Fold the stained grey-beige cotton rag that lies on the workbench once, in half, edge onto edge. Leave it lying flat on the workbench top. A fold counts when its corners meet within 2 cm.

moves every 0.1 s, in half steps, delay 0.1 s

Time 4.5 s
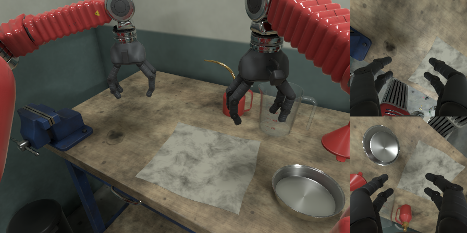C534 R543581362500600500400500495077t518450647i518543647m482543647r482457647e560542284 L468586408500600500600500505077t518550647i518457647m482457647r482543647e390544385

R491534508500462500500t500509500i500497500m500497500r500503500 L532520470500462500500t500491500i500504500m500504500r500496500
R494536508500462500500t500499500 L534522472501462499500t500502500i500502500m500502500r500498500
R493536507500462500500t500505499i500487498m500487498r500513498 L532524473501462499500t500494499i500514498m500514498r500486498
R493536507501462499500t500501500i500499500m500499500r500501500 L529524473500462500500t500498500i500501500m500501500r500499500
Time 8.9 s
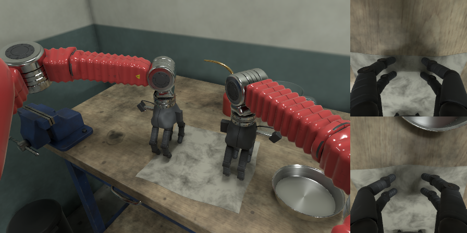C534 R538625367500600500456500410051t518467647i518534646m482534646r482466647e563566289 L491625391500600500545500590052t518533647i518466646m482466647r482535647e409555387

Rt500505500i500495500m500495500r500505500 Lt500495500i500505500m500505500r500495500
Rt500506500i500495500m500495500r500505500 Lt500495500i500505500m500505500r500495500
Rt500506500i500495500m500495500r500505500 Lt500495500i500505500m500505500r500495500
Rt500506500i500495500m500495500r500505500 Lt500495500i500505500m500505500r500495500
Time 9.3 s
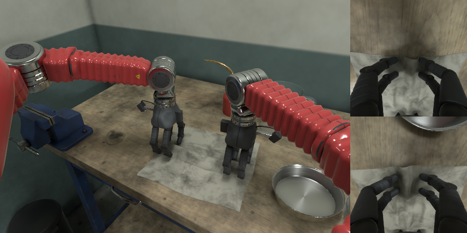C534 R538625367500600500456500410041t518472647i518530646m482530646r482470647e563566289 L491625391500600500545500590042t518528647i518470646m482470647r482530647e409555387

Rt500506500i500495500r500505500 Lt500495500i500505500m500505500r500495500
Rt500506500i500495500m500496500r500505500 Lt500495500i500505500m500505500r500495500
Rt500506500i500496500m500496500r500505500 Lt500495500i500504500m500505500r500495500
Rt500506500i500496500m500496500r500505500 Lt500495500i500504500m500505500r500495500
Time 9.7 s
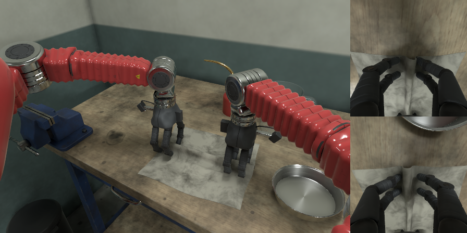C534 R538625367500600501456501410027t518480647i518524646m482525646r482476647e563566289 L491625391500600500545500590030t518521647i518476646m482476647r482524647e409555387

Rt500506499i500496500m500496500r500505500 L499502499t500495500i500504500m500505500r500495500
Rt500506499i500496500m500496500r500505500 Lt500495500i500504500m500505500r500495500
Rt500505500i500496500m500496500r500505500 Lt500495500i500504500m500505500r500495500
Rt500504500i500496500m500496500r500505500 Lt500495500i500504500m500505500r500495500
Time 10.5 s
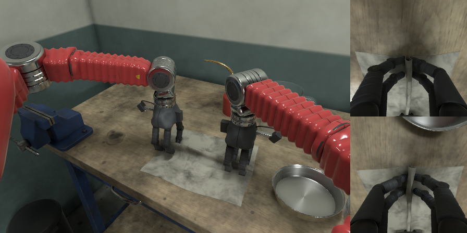C534 R538625367500600501456501410008t518492646i518516646m482517646r482486646e563566289 L491625391500600501545499590010t518510646i518484646m482486646r482514647e409555387

Rt500504500i500496500m500497500r500504500 Lt500496500m500504500r500495500
Rt500504501i500496501m500497501r500504501 Lt500496500i500503500m500504500r500495500
Rt500504501i500496501m500497501r500504501 Lt500496500i500503500m500504500r500495500
Rt500504500i500496500m500496500r500504500 Lt500496500i500503500m500504500r500495500
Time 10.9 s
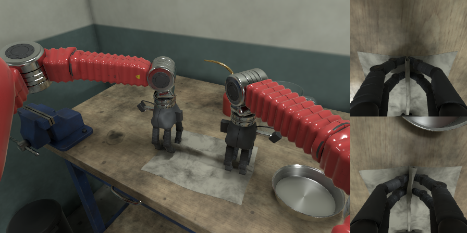C534 R538625367501600501456501410000t518496647i518512647m482513647r482490647e563566289 L491625391500600501545499590002t518505646i518487646m482490646r482507647e409555387

Ri500494500m500495500r500506500 Lt500496500i500504500m500505500r500495500
Rt500502499i500493499m500495500r500506500 Lt500496500r500494500
Ri500498499m500495500r500505500 Lt500499500i500505500m500506500
Rm500494500r500506499 Li500506500m500502499r500498499
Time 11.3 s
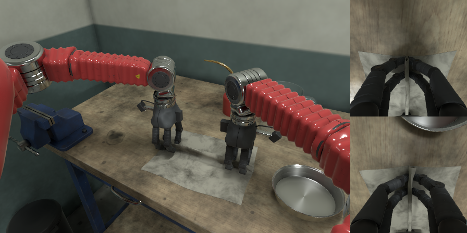C534 R538624367501600500456501410000t518496648i518511648m482511647r482494648e563566289 L491624391501600501545499590001t518504648i518487647m482490648r482506648e409555387

Rm500493499r500503499 Li500507500
Rt500506497i500492497m500492497r500508496 Li500508499
Rt500511495i500484494m500485493r500516492 Lt500493497i500508496m500509496r500490496
Rt500516492i500477490m500479489r500523488 Lt500487494i500515493m500517493r500483493
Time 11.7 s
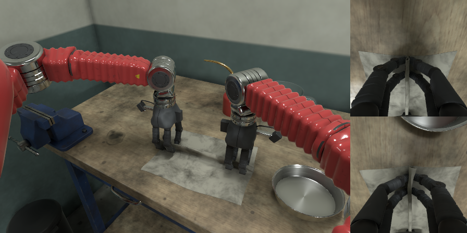C534 R538624367500600501456501410000t518497648i518512647m482510648r482494648e563566289 L490624391500600501545499590000t518506648i518489648m482490648r482507648e409555387

Rt500516491i500476489m500478488r500524487 Lt500482491i500521489m500524489r500477488
Li500523489m500524488r500476487
hold
hold
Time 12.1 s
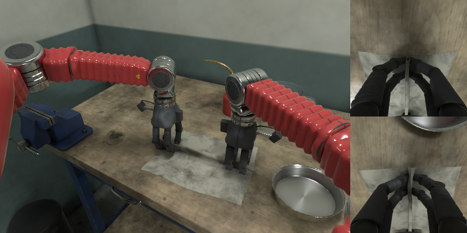C534 R538624367500600501456501410000t518497647i518511647m482510647r482494647e563566289 L491624391500600501545499590000t518505648i518489647m482490648r482506648e409555387

hold
hold
hold
hold
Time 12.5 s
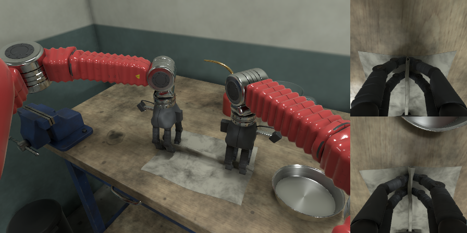C534 R538624367500600501456501410000t518497647i518511647m482510647r482494647e563566289 L491624391500600501545499589000t518505648i518489647m482490648r482506648e409555387

hold
hold
hold
hold
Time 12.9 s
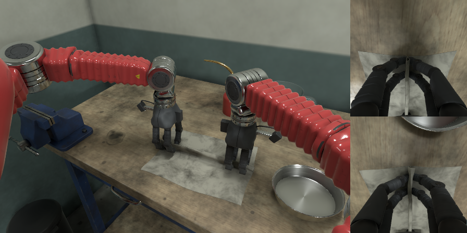C534 R538624367500600501456501410000t518497647i518511647m482510647r482494647e563566289 L491624391500600501545499589000t518505648i518489647m482490648r482506648e409555387

hold
hold
hold
hold
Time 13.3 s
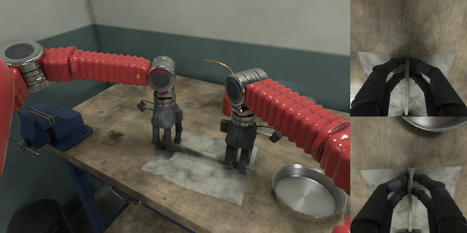C534 R538624367500600501456501410000t518497647i518511647m482510647r482494647e563566289 L491624391500600501545499589000t518505648i518489647m482490648r482506648e409555387

hold
hold
hold
R499490499 L499490499500500500500
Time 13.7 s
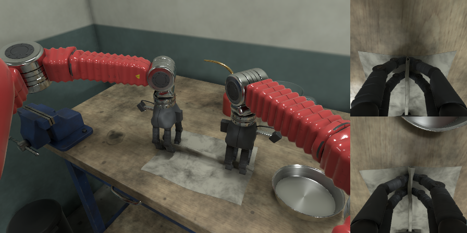C534 R538624367500600501456501410000t518497647i518511647m482510647r482494647e563566289 L491624391500600501545499590000t518505648i518489647m482490648r482506648e409555387

R500476500503500497500 L500476500503500497500
R503454506510500493500 L503456506509500495500
R507438510517500492500 L505438512516500491500
R515428525519500491500 L515426525520500489500
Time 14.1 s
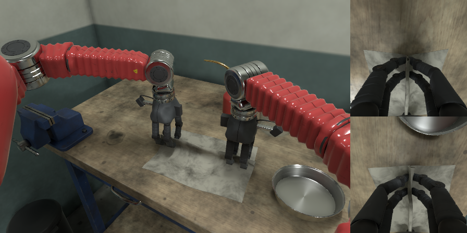C534 R538618368503600505456506411000t518497647i518511647m482510647r482494647e564564288 L491618392503600505545494589000t518505648i518489647m482490648r482506648e408552386

R523422539520500489500e491464502 L524422538520500489500
R525422548520500489500e487462504 L526424546520500489500
R525430545519500491500e486466508 L525430545519500491500
R521444538516500491500e487480512 L523444539516500494500
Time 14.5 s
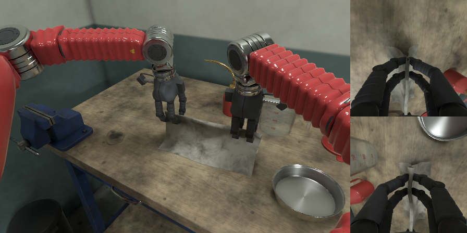C534 R544602378510597520457522413000t518497647i518511647m482510647r482494647e562556288 L496603401510597520543478587000t518505648i518489647m482491647r482506648e408545384

R517458530512500492500e490486507 L519458529513500493500i500522489
R511480515507500496500 L508480514
R504490504
hold
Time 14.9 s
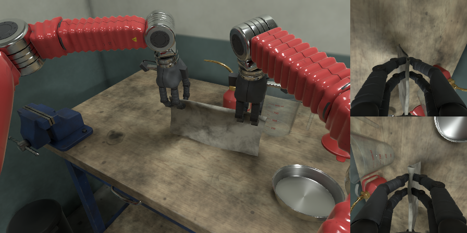C534 R547595383514595527458530415000t518497647i518511647m482510647r482494648e560553289 L499595407513595527543470585000t518505648i518489647m482491647r482506648e410541382

hold
hold
L499496499
hold
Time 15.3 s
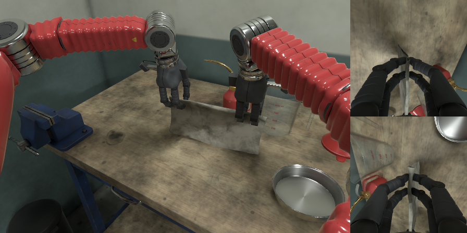C534 R547595383514595527458531415000t518497647i518511647m482510647r482494648e560553289 L499596407513595527543470585000t518505648i518489647m482491647r482506648e410541382

hold
hold
hold
hold
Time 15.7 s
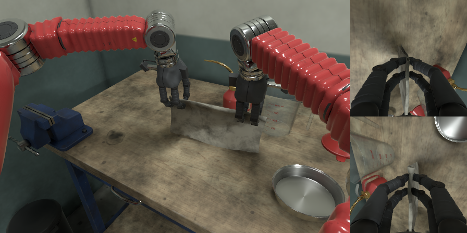C534 R547595383514595527458531415000t518497647i518511647m482510647r482494648e560553289 L499595407513595527543470585000t518505648i518489647m482491647r482506648e410541382

hold
R492498488 L493500490
R485502475 L487504477501500499500
R480508461501500499500 L479508462
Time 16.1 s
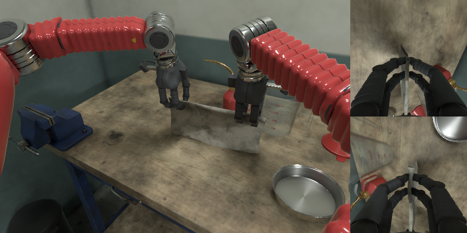C534 R546596381514595527458531415000t518497647i518511647m482510647r482494648e562553287 L498596405514595527542470585000t518505648i518489647m482491647r482506648e408541383

R474518451 L474516451503500500500
R470530444503500500500 L468528442504500499500
R467538438504500499500 L466540436
R466546434e527512456 L464548435503500497500
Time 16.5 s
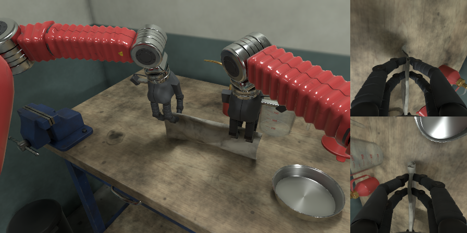C534 R541601371515594529458533415000t518497647i518511647m482510647r482494648e566555282 L493601395515594529542467584000t518505648i518489647m482491647r482506648e404541383

R466550434503500497500 L466550434
R467550438 L467548438504500499500e489502502
R467550441503500500500 L470550441
R472542449503500500500 L472542449501500499500
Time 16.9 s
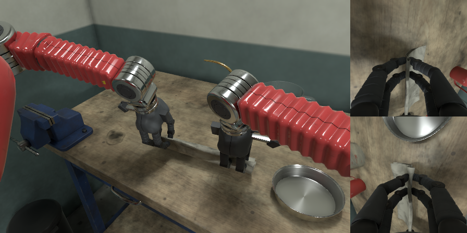C534 R534613357516593532459536416000t518497647i518511647m482510647r482494648e572558273 L486613381516593532542464583000t518505648i518489647m482491647r482506648e399542384

R479536460501500499500 L478538458501500499500
R483528470501500499500 L483528470
R488518475 L490518477
R493508487 L493508487
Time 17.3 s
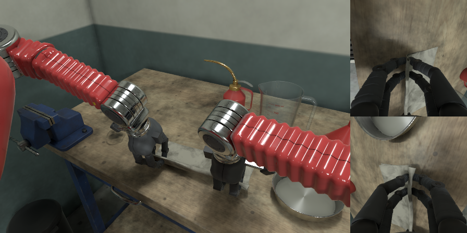C534 R530620349517593534459538417000t518497647i518511647m482510647r482494648e574562269 L482620373517593533541463583000t518505648i518489647m482491647r482506648e400544385

hold
hold
hold
hold
R497496497i500477489m500478489 L497496497
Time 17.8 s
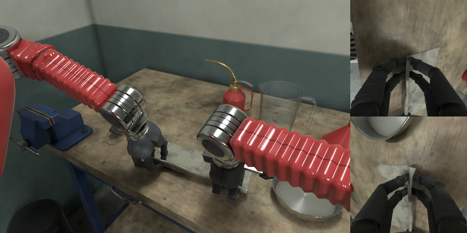C534 R529621348517593534459538417000t518497647i518511647m482510647r482494648e575563268 L482621372517593533541463583000t518505648i518489647m482491647r482506648e400545385

Rt500507495i500486493m500486493r500514492 L497498497501500499500t500492495i500513494m500515493r500486492
R499498496t500485500i500507499m500508499r500490499 L499498496t500514500i500492499m500492499r500510499
R497498494t500471500i500526500m500527500r500469499 L497496494t500529500i500474500m500472500r500531499
R495496488t500466500i500532500m500532500r500464499 L495494488499500501500t500535499i500468500m500467499r500535499
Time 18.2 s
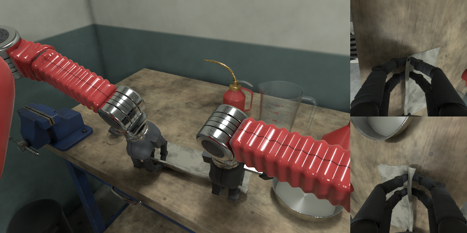C534 R529621348517593534459538417005t518491647i518511646m482511646r482492646e575563268 L482621372517593534541462583006t518510647i518488646m482490646r482509647e400545385

R491492484499500501500t500474499i500525500r500471500 L491492484t500525499m500473500
R488486478496500501500m500512499r500486499 L488488478497500503500i500488499m500487499r500513499
R488480475494500503500t500496500i500504500r500496500 L487482477494500503500m500496500
R488468475491500505500m500501500 L485470475491500505500
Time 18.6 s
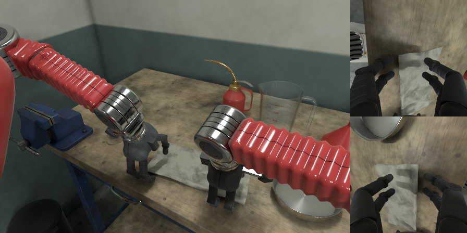C534 R527620344516593532458535416065t518459646i518540646m482541646r482459646e575562267 L480620368516594532542465584066t518541647i518459646m482459647r482541646e400544385

R488456478488500505500 L488456478490500507500
R491438484488500505500 L492436483488500505500e486470488
R493422490488500505500e490458501 L495422491488500505500e482464487
R497410497488500505500e487452504 L497410497488500505500
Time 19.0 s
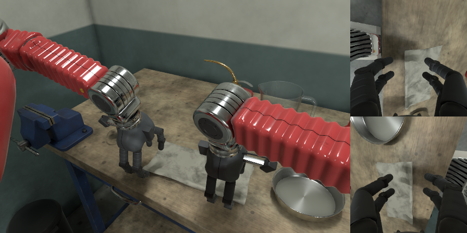C534 R525607340512597523457526414066t518459647i518541647m482541647r482459647e574555266 L478607364512597523543474586066t518541647i518459646m482459647r482541646e396538383

R500410503491500505500e484458509 L501408501491500505500
R501426504493500504500e487466507 L503426503493500504500
R504442504494500503500 L504444504494500503500
R501468501 L501468501
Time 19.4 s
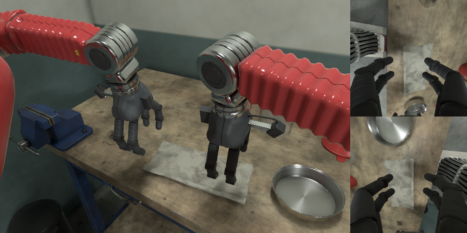C534 R526592341509598518456520412066t518459647i518541647m482541647r482459647e572548267 L478592364509598518544480588066t518541647i518459646m482459647r482541646e395533380

R499488501 L500488500
hold
hold
hold
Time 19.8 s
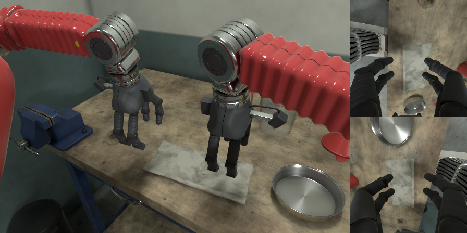C534 R526590341509598517456519412066t518459647i518541647m482541647r482459647e571547268 L478590365509598517544481588066t518541647i518459646m482459647r482541646e395532380

hold
hold
hold
hold
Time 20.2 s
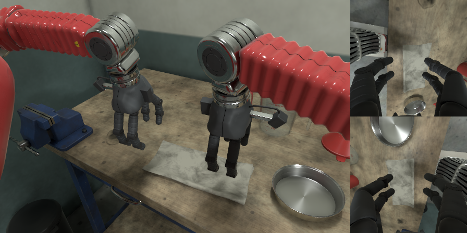C534 R526590341509598517456519412066t518459647i518541647m482541647r482459647e571547268 L478590365509598517544481588066t518541647i518459646m482459647r482541646e395532380

hold
hold
hold
hold
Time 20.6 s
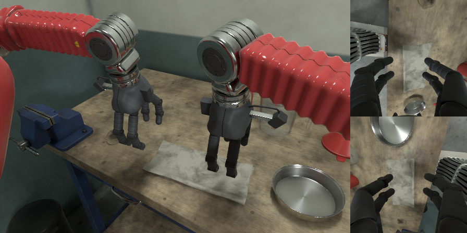C534 R526590341509598517456519412066t518459647i518541647m482541647r482459647e571547268 L478590365509598517544481588066t518541647i518459646m482459647r482541646e395532380

done
